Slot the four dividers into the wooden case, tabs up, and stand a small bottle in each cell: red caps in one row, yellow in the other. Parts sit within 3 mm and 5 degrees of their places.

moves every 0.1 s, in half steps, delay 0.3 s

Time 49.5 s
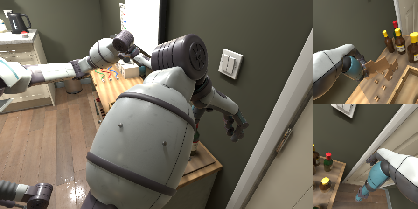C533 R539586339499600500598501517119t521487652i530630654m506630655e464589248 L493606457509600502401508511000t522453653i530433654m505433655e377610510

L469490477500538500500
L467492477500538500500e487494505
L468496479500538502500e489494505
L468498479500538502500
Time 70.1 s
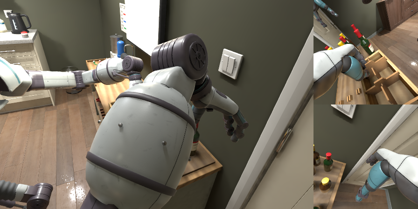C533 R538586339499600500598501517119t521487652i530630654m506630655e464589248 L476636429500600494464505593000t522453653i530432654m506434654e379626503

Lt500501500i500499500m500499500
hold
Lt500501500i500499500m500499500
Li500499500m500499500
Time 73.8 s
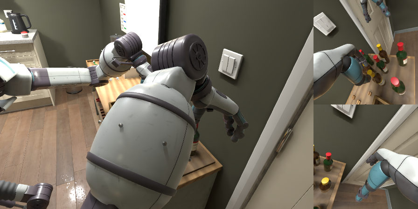C533 R539586339499600500598501517119t521487652i530630654m506630655e464589248 L501601401503600498406504535034t521469653i530415654m506415654e415610487

hold
L502508500
L502520500
L504534499
L503542497502500500500t500498500
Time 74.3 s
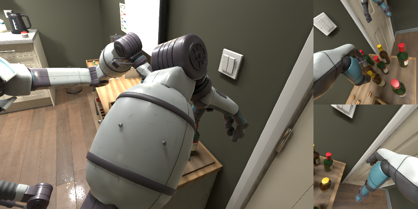C533 R538586339499600500598501517119t521487652i530630654m506630655e464589248 L501602401504600498406505534034t521469653i530415654m506415654e415611486

L501542498t500495500i500504500m500504500
L500534500
L500524500t500496500
L500514500t500497500i500504500m500504500
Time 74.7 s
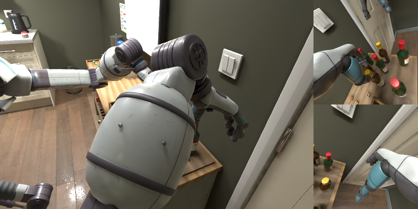C533 R539586339499600500598501517119t521487652i530630654m506630655e464589248 L502609401504600499406505534033t521468653i530415654m506415654e413615487

Lt500497500
Lt500502500i500504500m500504500
Li500504500m500504500
Li500504500m500504500
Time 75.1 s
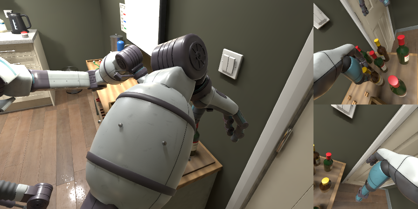C533 R538586339499600500598501517119t521487652i530630654m506630655e464589248 L502613401505600499406505534023t522464653i530421654m506421654e411617487

Li500504500m500504500
Li500499500m500504500
Lm500504500
Lm500504500
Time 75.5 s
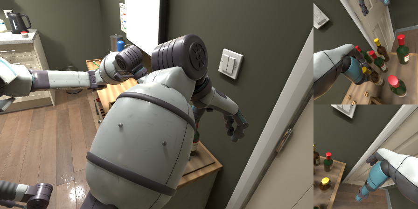C533 R539586339499600500598501517119t521487652i530630654m506630655e464589248 L502613401505600499406505534020t521466653i530425654m506426654e411617487

Lt500498500i500501500m500499500
Lt500494499i500504499m500500499
Lt500493499
Li500504499
L500500500t501494499i500504499m500502500
Lt501493498i500505498m500503499
hold
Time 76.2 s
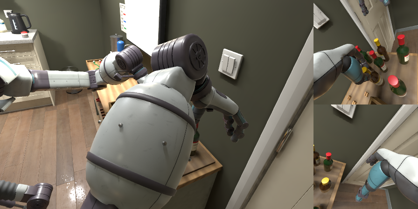C533 R538586339499600500598501517119t521487652i530630654m506630655e464589248 L502613401505600499406505534016t522463653i530425654m506428654e411617487

Lt501491498i500507499m500504499
L500490500m500503499
L498476500
L491450504t501490498i499507498
L480428511t501489497i499508497m500503499
L462414520t501488497
L446416530e486454528
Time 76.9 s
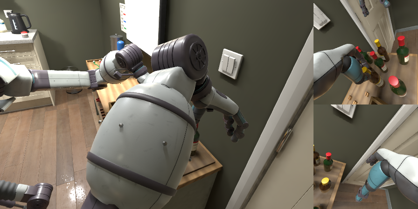C533 R539586339499600500598501517119t521487652i530630654m506630655e464589248 L501611401504600499406505534015t522463653i530426655m506429654e412616487

L436420539e474456535
L429428545e466462537
L424440550e455470542
L421450555e446476547
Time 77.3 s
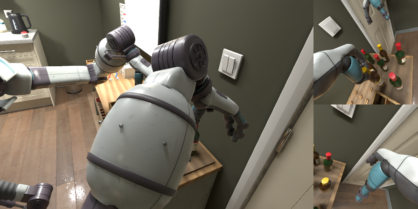C533 R539586339499600500598501517119t521487652i530630654m506630655e464589248 L493594406505600499406505534015t522463653i530426655m506430654e412608490

L420466557e436482547
L420480557e424490550
L431494552
L443504543
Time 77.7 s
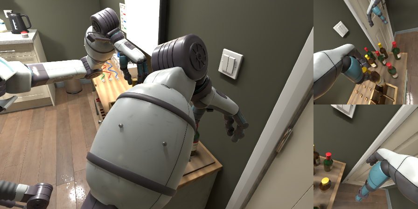C533 R539586339499600500598501517119t521487652i530630654m506630655e464589248 L475581418506600499406506534015t522463653i530426655m506430654e398601501

L460510529
L472510519
L483506513
L490504509
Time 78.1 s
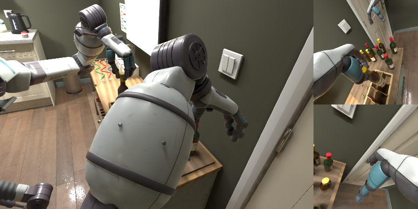C533 R538586339499600500598501517119t521487652i530630654m506630655e464589248 L462582427505600499406505534015t522463653i530426655m506430654e384600509

L495502503
hold
hold
hold
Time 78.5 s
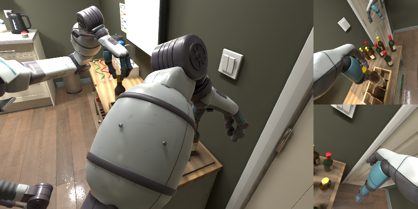C533 R539586339499600500598501517119t521487652i530630654m506630655e464589248 L460583429505600499406505534015t522463653i530426655m506430654e380600511

hold
hold
hold
L500506502500500498500
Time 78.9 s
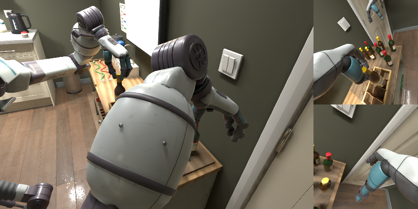C533 R539586339499600500598501517119t521487652i530630654m506630655e464589248 L459583429505600499406505534015t522463653i530426655m506430654e379600511

L503514503501500498500
L501522504501500498500
L500528502
L500532500
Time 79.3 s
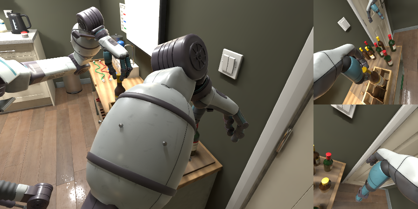C533 R539586339499600500598501517119t521487652i530630654m506630655e464589248 L460585429506600499406506534015t522463653i530426655m506430654e378601511

L500536500
L500538500
L500542500
L500548500
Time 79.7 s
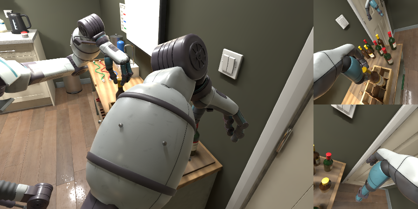C533 R539586339499600500598501517119t521487652i530630654m506630655e464589248 L460592430506600499406506534015t522463653i530426655m506430654e374604512

L498552500
L498548500
L500538500
L500526500
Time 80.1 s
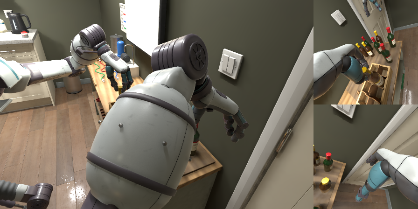C533 R539586339499600500598501517119t521487652i530630654m506630655e464589248 L460602430506600499406506534014t522463653i530426655m506430654e367607513

L500516498
L500506498
hold
hold
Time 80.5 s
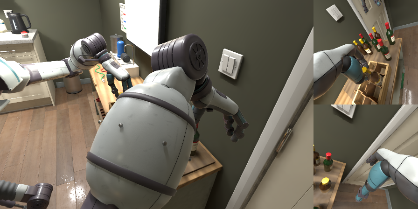C533 R539586339499600500598501517119t521487652i530630654m506630655e464589248 L460609430506600499406506534014t522463653i530426655m506430654e364609514

hold
hold
hold
hold
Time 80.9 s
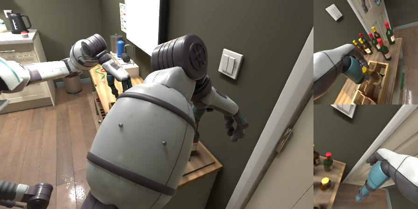C533 R539586339499600500598501517119t521487652i530630654m506630655e464589248 L460609429506600499406506534015t522463653i530426655m506430654e364609514

hold
hold
L500502500
L498506500
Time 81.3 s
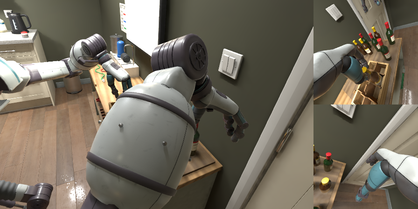C533 R539586339499600500598501517119t521487652i530630654m506630655e464589248 L460609429506600499406506534015t522463653i530426655m506430654e364609514

L498508500t500488497i500509497
L500508500t500491498i500507498m500502499
L500506500t500497499i500502499m500501499
L500506500t501500500i500499500m500499500
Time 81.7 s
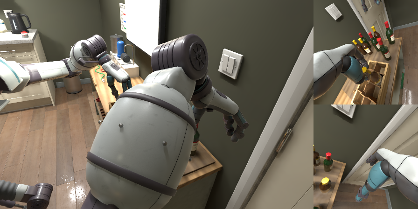C533 R539586339499600500598501517119t521487652i530630654m506630655e464589248 L460611430506600499406506534014t521463653i530426655m506430654e363610514

Lt500501500
Li500499500m500499500
Lt500501500i500499500m500498500
Lt500503500i499496500m500496500
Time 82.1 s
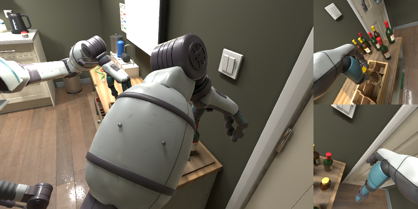C533 R538586339499600500598501517119t521487652i530630654m506630655e464589248 L460611430506600499406506534016t521464653i530425655m506429654e362610514

Lt500507500i499492500m500491500
Lt500508500i500492500m500489500
Lt500504500
Lt500499500
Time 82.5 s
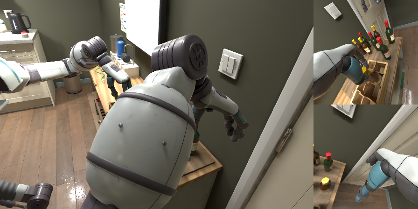C533 R538586339499600500598501517119t521487652i530630654m506630655e464589248 L460612430506600499406506534022t521466653i530422655m506426654e362610514

L500490500t500497500
L500478500i500499500m500498500
L500464500
L501458498
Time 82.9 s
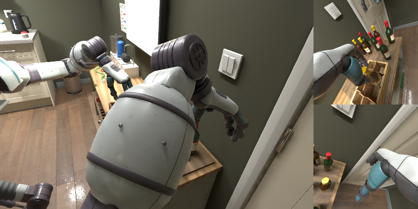C533 R539586339499600500598501517119t521487652i530630654m506630655e464589248 L460612430506600499406506534035t521471653i530416655m505416654e362610514

L508460484
L518468465500498500500
L532476438500496500500
L541484418499494502500
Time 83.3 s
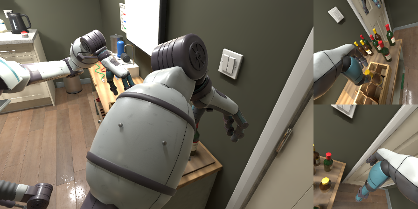C533 R538586339499600500598501517119t521487652i530630654m506630655e464589248 L460604429506600499406506534034t521469653i530415655m505414654e366608514

L545492406500494502500
L544500402500494500500e612502437
L541504409500494500500
L539508418
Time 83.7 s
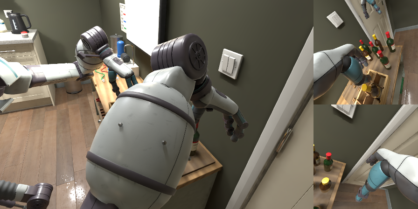C533 R539586339499600500598501517119t521487652i530630654m506630655e464589248 L468599413505600499405505531034t521469653i530415655m505414654e392611503

L532508432500496498500
L526508448
L516504465500498498500
L509504479
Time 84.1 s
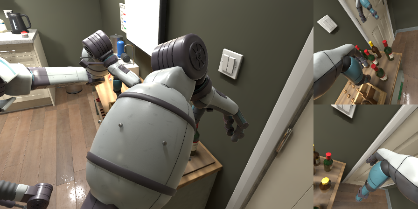C533 R539586339499600500598501517119t521487652i530630654m506630655e464589248 L476601395504600499404504527034t521469653i530415655m505414654e410611490

L504502491
hold
L500500500
hold
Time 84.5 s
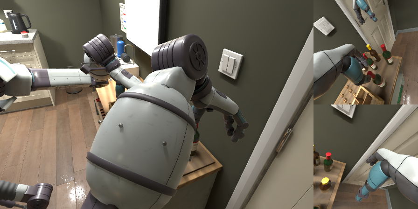C533 R538586339499600500598501517119t521487652i530630654m506630655e464589248 L479602390505600499404505526034t521469653i530415655m505414654e415612486

hold
L500508500
L499520502500498502500
L499534502
L500542502t500498500i500502500m500501500
L500540500t500495500i500505500m500504500
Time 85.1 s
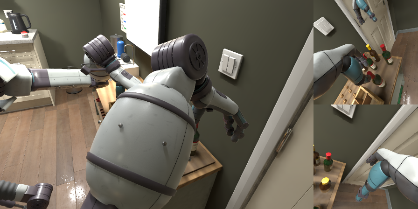C533 R538586339499600500598501517119t521487652i530630654m506630655e464589248 L479604390505600499404505526034t521469653i530415655m505414654e414613486

L500532500i500505500
L500520500t500496500i500505500m500504500
L500514500t500496500i500505500m500504500
L500508500t500496500i500505500m500504500
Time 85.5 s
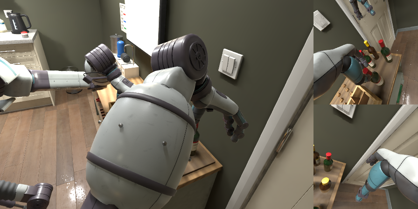C533 R539586339499600500598501517119t521487652i530630654m506630655e464589248 L479611390504600499403504526027t521465653i530419655m505417654e411618487

Lt500496500i500506500m500504500
Lt500501500i500501500m500504500
Lm500504501
Lm500504500
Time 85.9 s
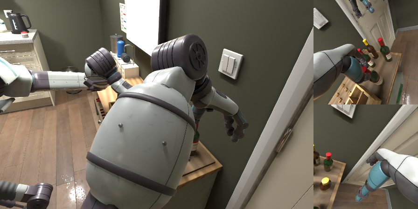C533 R538586339499600500598501517119t521487652i530630654m506630655e464589248 L479613390504600499403504526019t522462653i530424655m505422654e410619487

Lm500505500
Lm500506500
Lt500498500i500502500m500501500
Lt500493499i500504499m500500499
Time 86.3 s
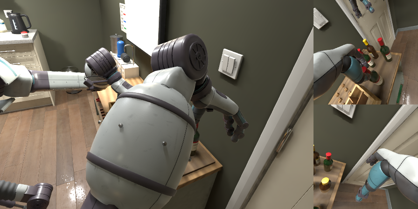C533 R539586339499600500598501517119t521487652i530630654m506630655e464589248 L479613390504600499403504526018t521464653i530424655m505427655e410619487

Lt500491498i500506498
L500498500t500490497i500507497m501502498
L500488500i500506498
L500476502t501491498i499507498m500504499
L502462508t501490498i499508498m500504499
